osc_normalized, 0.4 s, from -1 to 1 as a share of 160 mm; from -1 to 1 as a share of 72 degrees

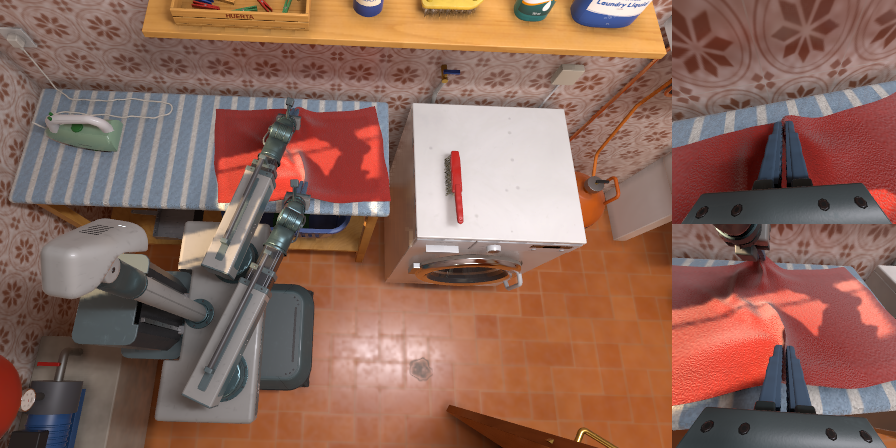R 249 459 57, 10 77 -63, 99 -12 0, 5. L 202 754 57, 10 78 -62, 99 -12 1, 4. Camera 348 -144 1400, 1 33 -95, 100 3 2

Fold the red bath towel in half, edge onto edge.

[0.001, 0.000, 0.253, -0.004, 0.001, 0.000, 1.00, -0.003, 0.002, 0.250, -0.003, 0.001, 0.000, 1.00]
